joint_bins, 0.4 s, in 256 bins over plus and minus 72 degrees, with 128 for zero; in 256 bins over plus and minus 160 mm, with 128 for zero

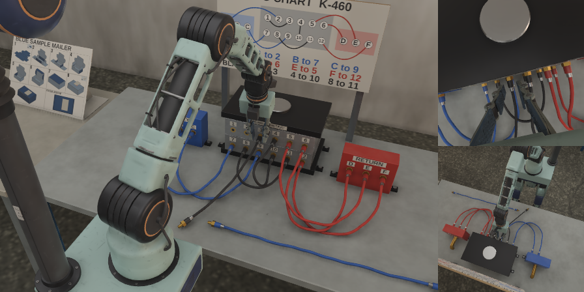R joints 11 39 5 92 -2 33 -6, 640 -70 992, 27 0 -96, 0 -100 0, 31. Torso joints 436. Base. Camera -427 -351 1782, 74 29 -61, 37 -93 0

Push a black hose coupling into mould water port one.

142 117 143 141 129 130 98 57 128 128 128 128
